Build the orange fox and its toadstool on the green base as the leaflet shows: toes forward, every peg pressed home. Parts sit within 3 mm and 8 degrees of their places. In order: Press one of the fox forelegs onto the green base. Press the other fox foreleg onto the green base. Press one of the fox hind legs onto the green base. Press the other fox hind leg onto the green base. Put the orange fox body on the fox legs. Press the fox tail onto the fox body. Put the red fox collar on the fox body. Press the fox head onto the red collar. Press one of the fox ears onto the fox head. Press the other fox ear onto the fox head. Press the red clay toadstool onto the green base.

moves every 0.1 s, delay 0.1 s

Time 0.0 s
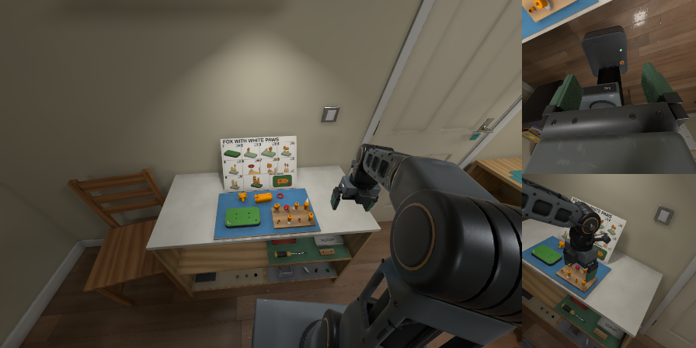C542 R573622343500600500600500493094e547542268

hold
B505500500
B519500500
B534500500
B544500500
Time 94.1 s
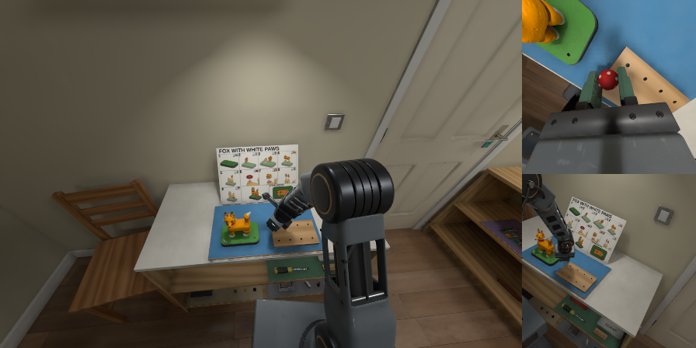C542 R505672355474594522564500577028e530554297

R465511485
R482516492
R494511497
hold
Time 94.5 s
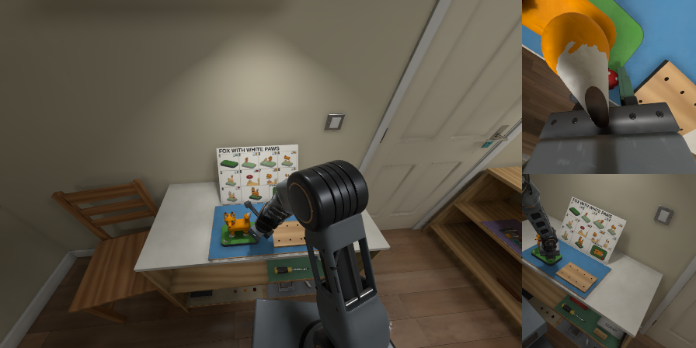C542 R493676349473594522564500577028e524556298

R500500500
hold
hold
hold
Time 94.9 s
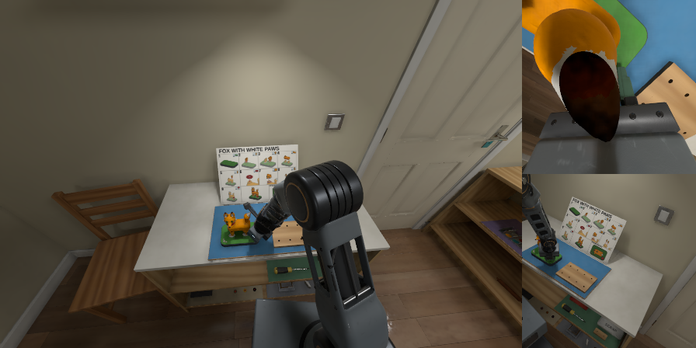C542 R492677349473594522564501577028e523557298

hold
R499502500
R499504500500501501500
R499506501
R500508500
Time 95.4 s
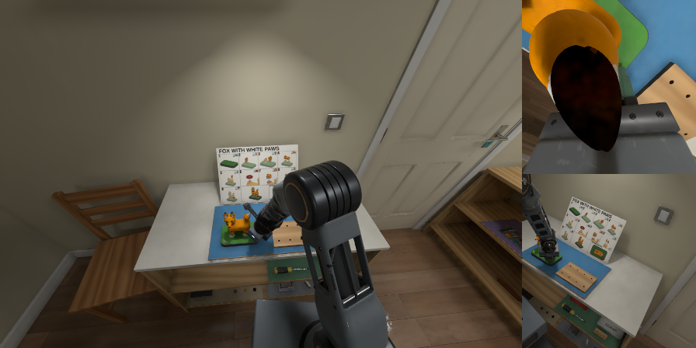C542 R492678349473594522565501576028e523558300

R500509500
R500509501
R500506501
hold
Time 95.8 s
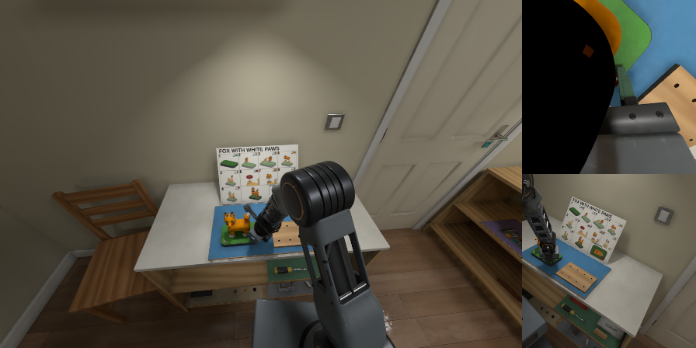C542 R492681349472594522565501576028e522559301

hold
hold
hold
R500500501500500500500
hold
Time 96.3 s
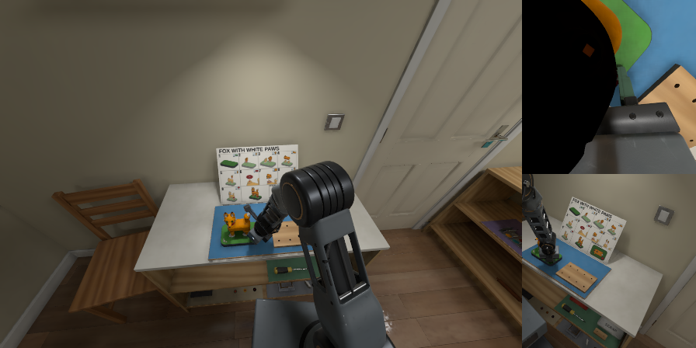C542 R492681349472593522565501576028e522559301

hold
hold
R500500500
hold
hold
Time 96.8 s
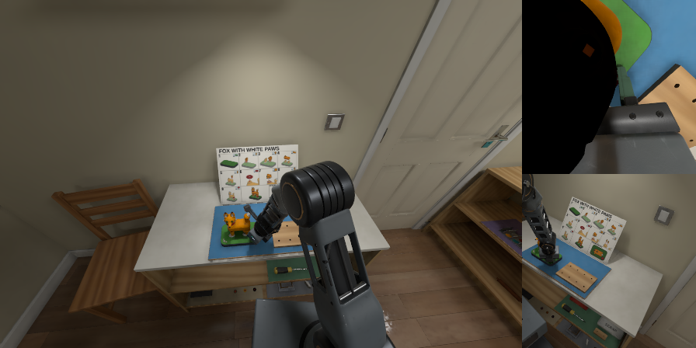C542 R492681349472593522565501576028e522559301

hold
R500500500500500500514
R500500500500500500513
hold
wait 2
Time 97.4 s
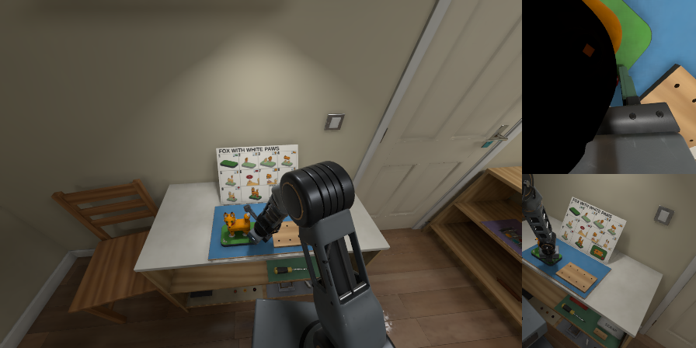C542 R492681349472593522565501576040e522559301

hold
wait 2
R505494497499500500500
R510486493499501499539
R513478489498503498500
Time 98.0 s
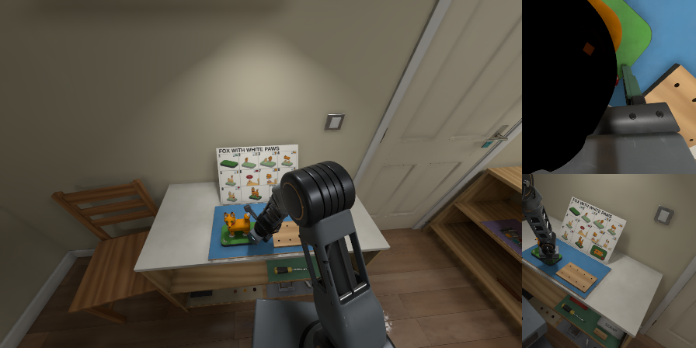C542 R493680348472594522565502576041e524557299

R515473487497505497500
R517470487495508496500
R519466485493511494500
R521463484492513492500
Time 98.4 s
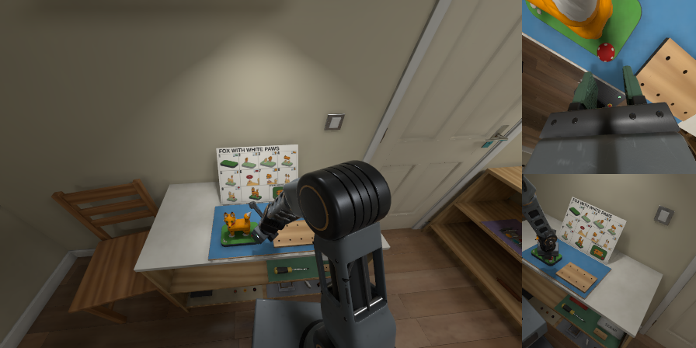C542 R500668342479596518572502570051e530548286

R520466486493512492500
R516474489494509494500
R509485493496506497500
R503494497
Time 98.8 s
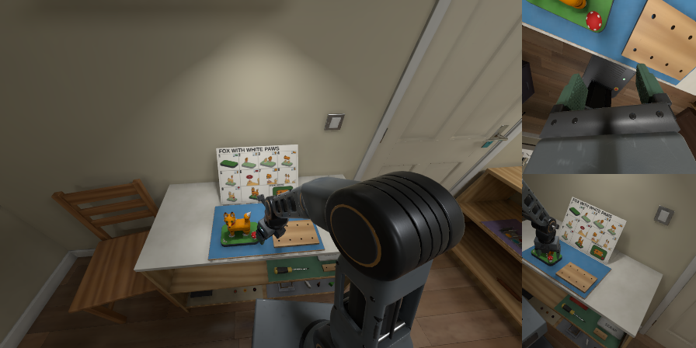C542 R507655337490599513581501559080e534544276

hold
hold
hold
hold
